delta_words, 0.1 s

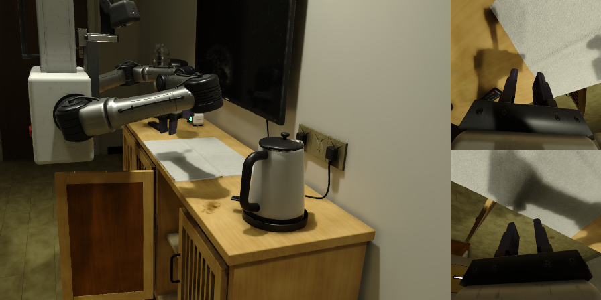R -193 384 1511, 0 100 -1, 89 0 -45, 30. L -145 385 1815, 10 99 4, -33 7 -94, 30. Base. Camera 1285, 1 28 96, 100 -5 0

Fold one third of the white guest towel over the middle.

R left 21 down 4 away 47 cw 9 L right 24 down 6 away 10 ccw 9 tipright 3
